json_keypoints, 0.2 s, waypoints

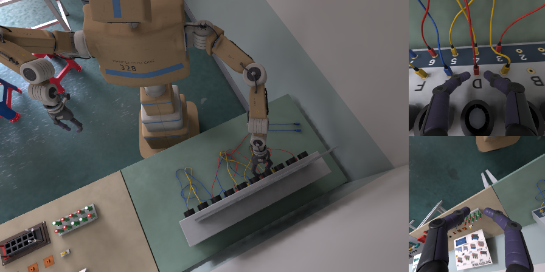R 362 -304 1167, 20 -4 -98, 26 97 1, 25, tips 0 -21 146, 0 21 147. L 583 516 944, 48 17 -86, -33 94 0, 25, tips 0 21 146, 0 -20 147. Base. Camera 803 200 2144, -34 4 -94, 10 99 1
{"right": {"points": [338.3, -299.6, 1284.4, 356.0, -325.7, 1166.5, 367.5, -282.3, 1167.1], "thumb": [0.0, -20.7, 145.8], "index": [0.0, 20.8, 146.8]}, "left": {"points": [524.9, 495.3, 1046.6, 575.6, 536.7, 943.6, 590.3, 494.6, 943.5], "thumb": [0.0, 21.2, 146.3], "index": [0.0, -20.0, 146.7]}, "base": [0.0, 0.0, 0.000]}

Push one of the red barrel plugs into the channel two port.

{"right": {"points": [337.4, -299.3, 1284.7, 355.4, -325.2, 1166.8, 366.7, -282.2, 1167.5], "thumb": [0.0, -20.3, 146.1], "index": [0.0, 20.9, 146.7]}, "left": {"points": [485.1, 481.5, 1063.8, 533.2, 525.1, 960.4, 550.0, 483.9, 960.5], "index": [0.0, -19.9, 146.7]}, "base": [-0.1, -0.2, 0.000]}
